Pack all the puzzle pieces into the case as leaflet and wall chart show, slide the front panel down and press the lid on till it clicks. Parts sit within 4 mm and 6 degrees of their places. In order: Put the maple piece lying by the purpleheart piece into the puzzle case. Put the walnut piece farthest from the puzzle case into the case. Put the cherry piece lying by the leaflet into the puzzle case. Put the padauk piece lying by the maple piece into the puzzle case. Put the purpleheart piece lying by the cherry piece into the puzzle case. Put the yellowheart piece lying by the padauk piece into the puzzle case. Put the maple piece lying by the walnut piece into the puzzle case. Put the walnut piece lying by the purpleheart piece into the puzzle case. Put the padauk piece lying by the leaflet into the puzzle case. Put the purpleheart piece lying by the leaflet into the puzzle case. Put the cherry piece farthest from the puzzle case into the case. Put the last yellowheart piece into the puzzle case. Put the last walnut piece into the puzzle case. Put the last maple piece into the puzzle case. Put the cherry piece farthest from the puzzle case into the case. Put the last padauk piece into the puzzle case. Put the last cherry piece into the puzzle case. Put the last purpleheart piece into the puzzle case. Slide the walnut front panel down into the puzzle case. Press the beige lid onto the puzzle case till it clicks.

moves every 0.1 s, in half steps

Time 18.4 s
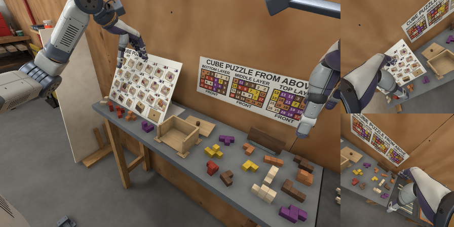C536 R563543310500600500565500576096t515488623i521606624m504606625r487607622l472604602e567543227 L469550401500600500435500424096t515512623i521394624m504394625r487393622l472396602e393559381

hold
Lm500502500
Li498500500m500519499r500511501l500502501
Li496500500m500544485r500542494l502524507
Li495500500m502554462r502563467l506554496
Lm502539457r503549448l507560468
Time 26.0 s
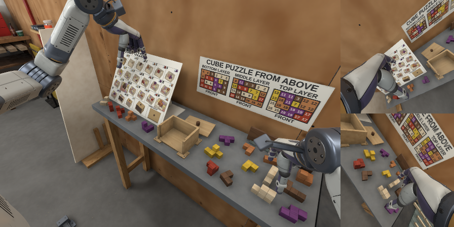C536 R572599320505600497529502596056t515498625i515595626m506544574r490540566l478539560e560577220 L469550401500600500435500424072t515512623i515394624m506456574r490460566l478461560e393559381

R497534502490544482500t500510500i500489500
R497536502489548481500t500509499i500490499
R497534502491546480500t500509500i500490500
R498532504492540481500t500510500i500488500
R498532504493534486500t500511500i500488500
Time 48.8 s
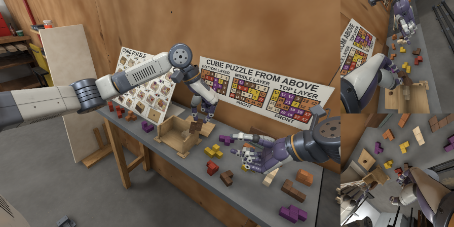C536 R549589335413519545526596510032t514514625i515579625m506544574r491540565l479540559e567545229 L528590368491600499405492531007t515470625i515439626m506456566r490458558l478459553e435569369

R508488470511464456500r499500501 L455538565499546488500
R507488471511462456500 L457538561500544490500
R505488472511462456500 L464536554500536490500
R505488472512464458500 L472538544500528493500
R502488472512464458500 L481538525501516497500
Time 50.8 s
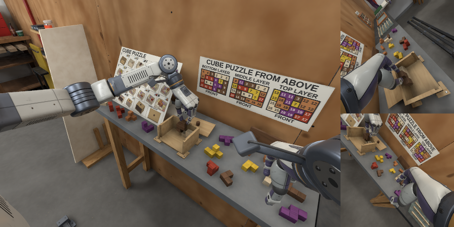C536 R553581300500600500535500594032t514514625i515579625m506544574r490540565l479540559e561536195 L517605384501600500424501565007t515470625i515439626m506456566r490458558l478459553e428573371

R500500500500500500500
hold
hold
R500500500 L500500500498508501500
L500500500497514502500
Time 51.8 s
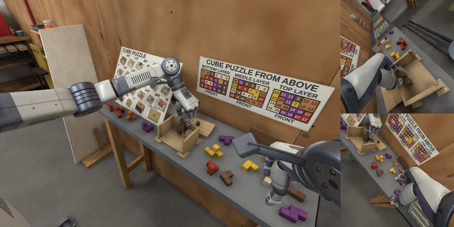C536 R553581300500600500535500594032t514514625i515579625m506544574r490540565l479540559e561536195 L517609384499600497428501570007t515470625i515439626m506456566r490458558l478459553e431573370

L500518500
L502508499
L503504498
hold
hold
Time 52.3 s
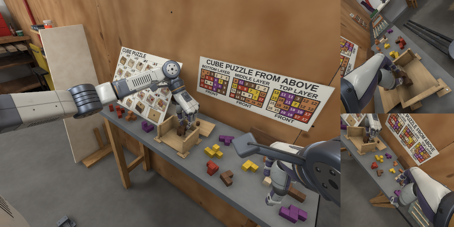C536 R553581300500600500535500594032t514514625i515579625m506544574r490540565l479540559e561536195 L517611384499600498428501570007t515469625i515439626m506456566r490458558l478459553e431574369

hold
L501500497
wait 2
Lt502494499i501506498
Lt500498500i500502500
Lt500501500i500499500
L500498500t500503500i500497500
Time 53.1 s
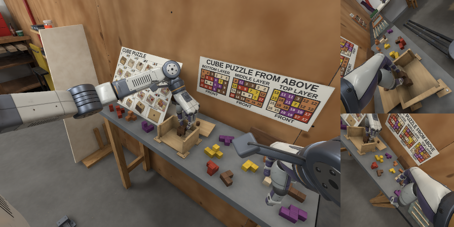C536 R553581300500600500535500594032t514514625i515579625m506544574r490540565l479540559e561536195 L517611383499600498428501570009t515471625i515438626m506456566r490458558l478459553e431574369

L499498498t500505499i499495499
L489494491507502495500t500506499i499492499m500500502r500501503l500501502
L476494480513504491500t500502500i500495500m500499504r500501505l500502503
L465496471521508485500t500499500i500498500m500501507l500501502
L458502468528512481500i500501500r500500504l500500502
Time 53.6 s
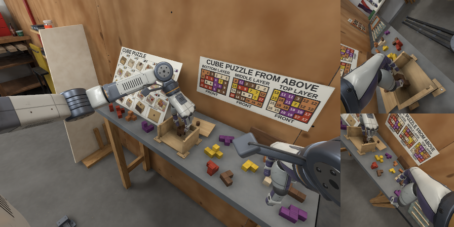C536 R553581300500600500535500594032t514514625i515579625m506544574r490540565l479540559e561536195 L512610379507599509431498573016t515475624i515431626m506456572r490460563l478460556e422578371

L459514470533514477500t500498500r500500502
L467528474536514478500t500494500i500507500m500500502r500500503l501501504
L484538487534514479500t500497500i500505499
L499542503530512479500t501494499i501508498m500500499r500500499l501500501
L507540510520510484500t500496500i501506500m500499500r500501500l500500501
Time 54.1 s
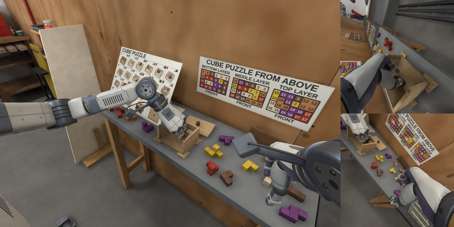C536 R553581300500600500535500594032t514514625i515579625m506544574r490540565l479540559e561536195 L508618377528589535439488578006t515469624i516439624m507457573r490460565l479461559e405587370

L508536512513506491500i500503501m500500501r500500501
L506522508507502495500t500498501i500503501r500500501
Lt500496500
Lt500498499i501504499l501500499
Lt500493498i501508498m500500497r500500497l501499498
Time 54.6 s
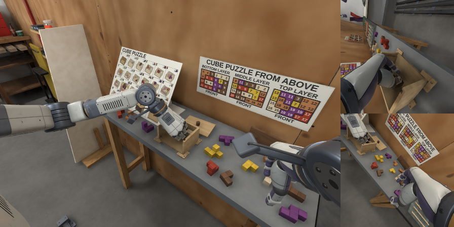C536 R553581300500600500535500594032t514514625i515579625m506544574r490540565l479540559e561536195 L509621378532587539440487579000t515464624i516444625m507457575r490460566l479461560e403589369

Lt500499500i500499500m499500500r500500499l501500500
L508500504i500497501l500500501
L514500510m500500501r500500501
L517500510
L513500508
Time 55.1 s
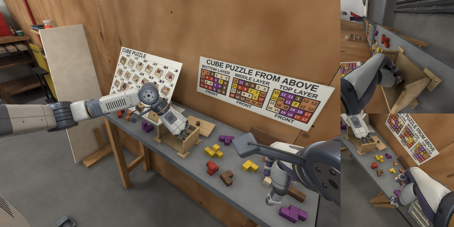C536 R553581300500600500535500594032t514514625i515579625m506544574r490540565l479540559e561536195 L512621380532587538440487579000t515463624i516443626m506457574r490460566l479461560e406589369

L506500505
hold
L498500497
L494496492
L493478490
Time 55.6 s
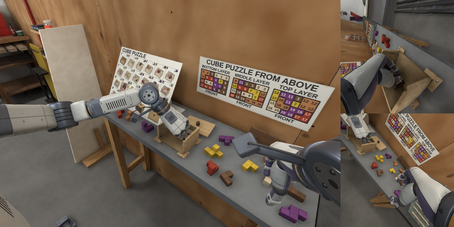C536 R553581300500600500535500594032t514514625i515579625m506544574r490540565l479540559e561536195 L512621379532587538440487579000t515463624i516443626m506457574r490460566l479461560e406589369

L492456491
L492446491
L492450491
L497470495
hold
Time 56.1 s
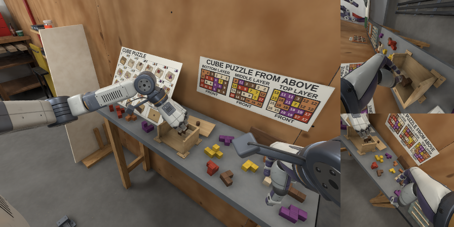C536 R553581300500600500535500594032t514514625i515579625m506544574r490540565l479540559e561536195 L510610378532587539440487579000t515463624i516443626m506457574r490460566l479461560e405585371

hold
L500500500
hold
L498488501t500512500i499488499
L498468501500498500500t500514500i499486499
L488456508499490498500i499488500
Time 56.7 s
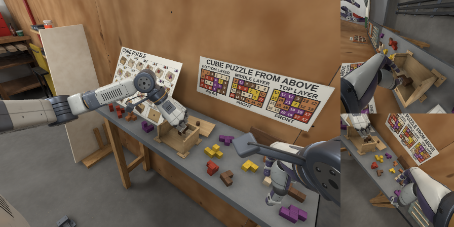C536 R553581300500600500535500594032t514514625i515579625m506544574r490540565l479540559e561536195 L510607378531587539439487579012t515472624i516434625m506457574r490460566l479461560e406584372

L470460521496476498500
L452472533495462496500
L444486542493454497500
L442494543492448496500
L444498542492444496500e441498499
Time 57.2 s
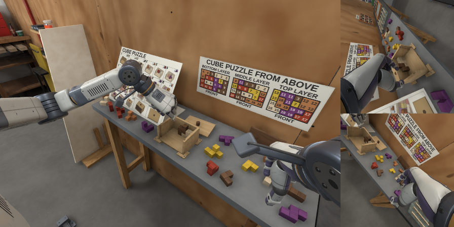C536 R553581300500600500535500594032t514514625i515579625m506544574r490540565l479540559e561536195 L498601386520588543416492554020t515477624i515429626m506457574r490460566l479461560e394583373

L445498540492444496500
L449498538492444496500
L450500537491444494500
L451500539492442496500
L451500539492442496500
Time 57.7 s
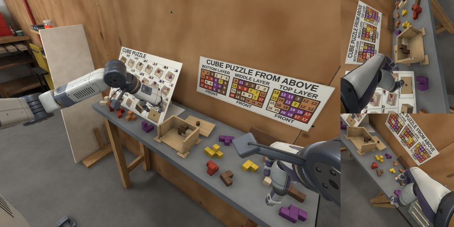C536 R553581300500600500535500594032t514514625i515579625m506544574r490540565l479540559e561536195 L483601396502591542400499506020t515477624i515429626m506457574r490460566l479461560e383583371

L453498537492444496500
L452500536492444496500
L450500540492444496500
L448502541492444496500
L446504542492444496500
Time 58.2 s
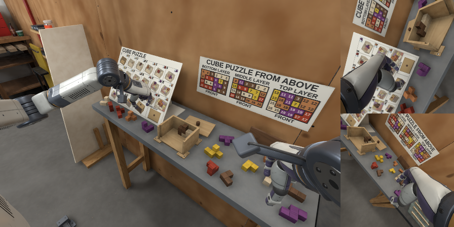C536 R553581300500600500535500594032t514514625i515579625m506544574r490540565l479540559e561536195 L470600406487594531410502456020t515477624i515429626m506457574r490460566l479461560e378584370

L443508544492444496500
L441514545493446497500
L446522542493452497500
L455536534493460497500
L468542524496472498500
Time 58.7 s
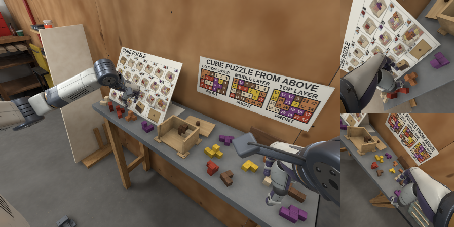C536 R553581300500600500535500594032t514514625i515579625m506544574r490540565l479540559e561536195 L455606416479596517439501421020t515477624i515429626m506457574r490460566l479461560e375586368

L486542512
L497530502
hold
hold
hold
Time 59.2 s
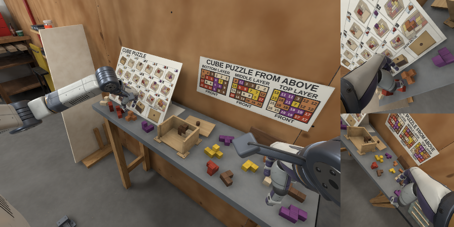C536 R553581300500600500535500594032t514514625i515579625m506544574r490540565l479540559e561536195 L453612418479597515443500418020t515477624i515429626m506457574r490460566l479461560e373588366

L502514499
L502530499t500495500i500506500
L500534500
L500528500i500506499
L500516500t500496500i500506500
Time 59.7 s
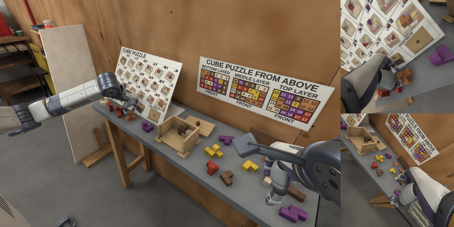C536 R553581300500600500535500594032t514514625i515579625m506544574r490540565l479540559e561536195 L454618418479597515443500418012t515473624i515434625m506457574r490460566l479461560e373590365

Li500505500
Lt499497500i500505500
Lt499499500i500502500
Lt500497499i501505498l500500499
Lt501494499i501507498m500500497r500500497l500500497
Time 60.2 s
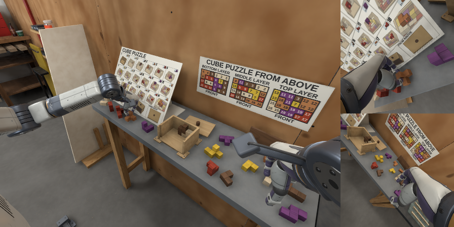C536 R553581300500600500535500594032t514514625i515579625m506544574r490540565l479540559e561536195 L454619418479597515443500418008t515471624i516439626m506457574r490460566l479461560e373590365

L500496500t501494498l501500497
L502474499t501493498m500500497r500500497
L507450495m500500497r500500497l501499498
L532438480500502500500m500500497l500500498
L560442461498504501500m500500497r500500497l500500498
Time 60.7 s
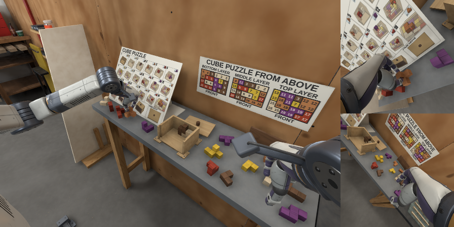C536 R553581300500600500535500594032t514514625i515579625m506544574r490540565l479540559e561536195 L456610416479597515443501418007t515470624i516440626m506457569r490460561l479460556e376588367

L585452443498504501500
L598460434498504501500t501494499m500500497r500499498l500499498
L604466433500506500500e602498510
L604468433500506500500
L598470434500506500500m500499499r500498499
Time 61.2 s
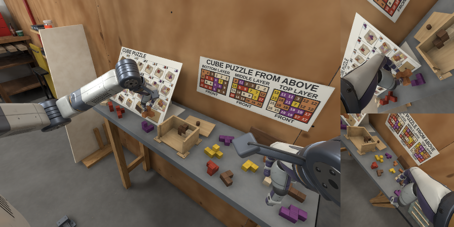C536 R553581300500600500535500594032t514514625i515579625m506544574r490540565l479540559e561536195 L481600400479597516439500421007t515470624i516440626m507456566r490459559l479460553e401588370

L595472437498506501500
L583478445
L570486454500504500500
L543508470
L518524487
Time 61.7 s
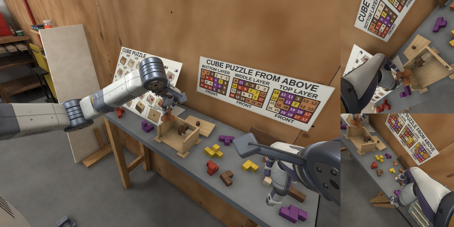C536 R554581300500600500535500594032t514514625i515579625m506544574r490540565l479540559e561536195 L501596387479596516436499423008t516470624i516440626m507455565r490458558l479460553e421587367

L503522498
L500508500
hold
hold
L500502500498492497500
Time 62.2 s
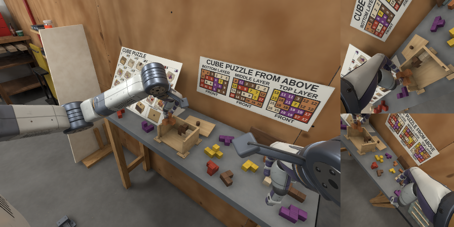C536 R553581300500600500535500594032t514514625i515579625m506544574r490540565l479540559e561536195 L501598386480597516436499423008t516470624i516440626m507455565r490458558l479460553e421588366

L498504501497486495500
L498508501497488495500
L500510500
L500522500
L500532500
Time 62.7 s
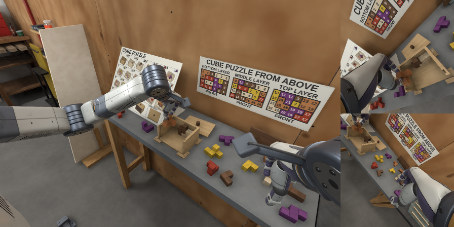C536 R553581300500600500535500594032t514514625i515579625m506544574r490540565l479540559e561536195 L501601386482597513442500419008t516470624i516440626m507455565r490458558l479460553e421590364

L498538501
L500538500
L500540500
L500538500e488510496
L500536500
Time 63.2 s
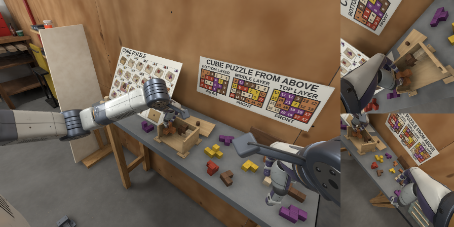C536 R553581300500600500535500594032t514514625i515579625m506544574r490540565l479540559e561536195 L501611386481597513442500419008t516470624i516440626m507455565r490458558l479460553e418594363

L500532500
L500524500
L500514500
L498508501
L497504502
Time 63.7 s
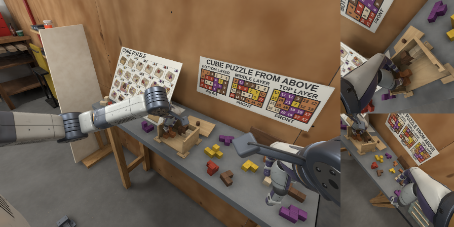C536 R553581300500600500535500594032t514514625i515579625m506544574r490540565l479540559e561536195 L501617386481597513442500419008t516470624i516440626m507455565r490458558l479460553e416596362

hold
L497502502
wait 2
L497502502
L496502505
hold
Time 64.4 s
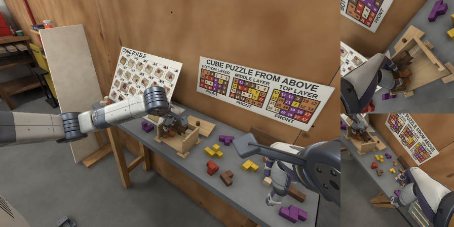C536 R553581299500600500535500594032t514514625i515579625m506544574r490540565l479540559e561536195 L500617387481597513441500419008t516470624i516440625m507455565r490458558l479460553e416596362

Lt501495499i501505499
L497502502t500498500i500501500
L497500502t500501500i500499500
Lt500503500i500497500
L497498502500500500500t500504500i500496500
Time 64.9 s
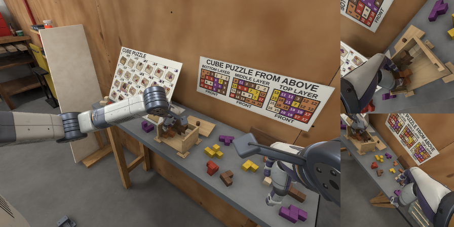C536 R553581300500600500535500594032t514514625i515579625m506544574r490540565l479540559e561536195 L500616387481597513441500419010t516472624i516438626m507455565r490458558l479460553e416596362

L499486498501502502500
L501474494504508502500t500500499i499498500
L501478487507520507500t500499500i499497500m500500501r500500501l500500501
L500488483511534512500m500501505r500501504l500501503
L502496482511544516500r500501504l500501504
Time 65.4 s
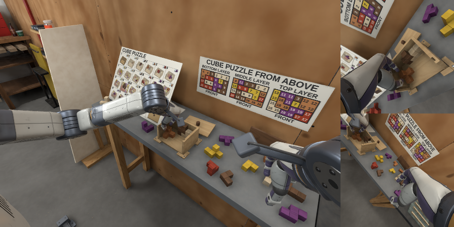C536 R553581300500600500535500594032t514514625i515579625m506544574r490540565l479540559e561536195 L500612385478595521431500428014t516474624i515433626m507456567r490458559l478460554e415594364

L504498481515550519500m500499504r499500503l500501504
L501500480515552519500m500499503r500500502l501501502
L499502481515552519500r500500502l501500502
L500502483515552519500m499500502r500500502e479478519
L500502483515552519500m499500502
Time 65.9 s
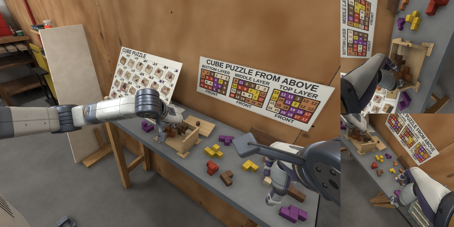C536 R553581300500600500535500594032t514514625i515579625m506544574r490540565l479540559e561536195 L500612381478587545406493467015t516473624i515432626m506456572r490459564l479461559e410589368

L499504484515550519500r500501501l500500501
L499506484515550519500r500501501
L497506485515552519500m500501501
L497508485515552521500t499495500i500507500r500501501
L498510490514550520500
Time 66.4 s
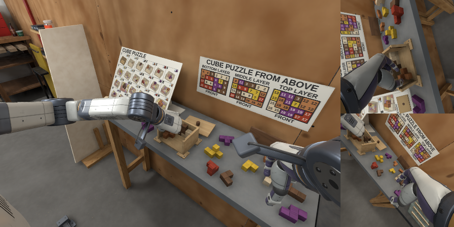C536 R553581300500600500535500594032t514514625i515579625m506544574r490540565l479540559e561536195 L500613378489575565403477510013t515472624i515433626m506457574r490460565l479461560e405585371

L497512492515552519500t500495500
L495516493515552519500t500496499i501506498
L497516495515552519500t500498500i500501499
L498518497515550519500
L496518498514544517500
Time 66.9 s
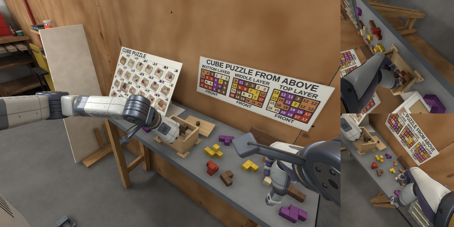C536 R553581300500600500535500594032t514514625i515579625m506544574r490540565l479540559e561536195 L500617376510565575422458547003t515467624i516440625m506457574r490460566l479461560e400580374

L497520499509534513500
L498520501506522508500
L498512501503512505500
hold
hold
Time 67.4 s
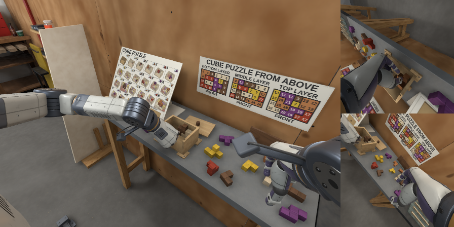C536 R553581300500600500535500594032t514514625i515579625m506544574r490540565l479540559e561536195 L500620376520562576436450558004t515467624i516440625m506457574r490460566l479461560e399578375

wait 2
L504500499
L507500503
L506500505
L506500508
L504500509
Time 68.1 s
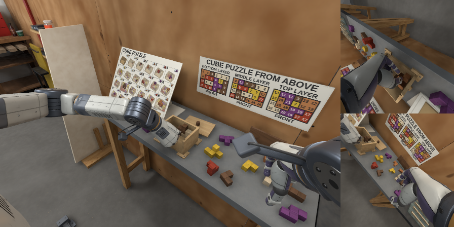C536 R553581300500600500535500594032t514514625i515579625m506544574r490540565l479540559e561536195 L501620377519562576436450557004t515467624i516440625m506457574r490460566l479461560e400578375

L504500509
L504500509
L504500509
L504500509
L504500509t500501500
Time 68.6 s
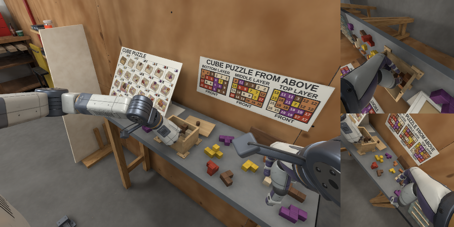C536 R553581300500600500535500594032t514514625i515579625m506544574r490540565l479540559e561536195 L502620380520562576436450557003t515467624i516440625m506457574r490460566l479461560e400578375

L505500511
L505500511
L504500509
L506500508
L506500508
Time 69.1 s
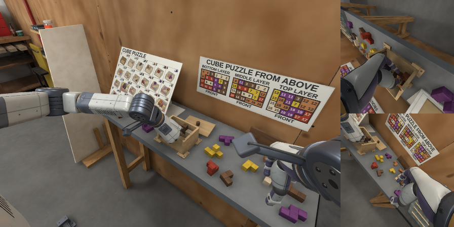C536 R553581300500600500535500594032t514514625i515579625m506544574r490540565l479540559e561536195 L504620382519562576436450557004t515467624i516440625m506457574r490460566l479461560e401577376

L504500509
L504500509
L504500509
L504500509
L504500509
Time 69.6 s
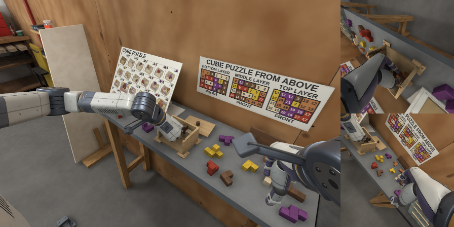C536 R553581300500600500535500594032t514514625i515579625m506544574r490540565l479540559e561536195 L505620385519562576436450557004t515467624i516440625m506457574r490460566l479461560e402577376

L504500509
L503500508
hold
L500500500
L497500495
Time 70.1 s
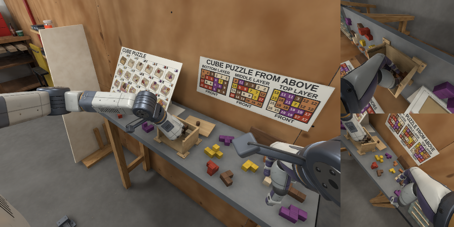C536 R553581300500600500535500594032t514514625i515579625m506544574r490540565l479540559e561536195 L505620386520562576435450557004t515467624i516440625m506457574r490460566l479461560e402577376

L495500493
hold
hold
hold
L498474497
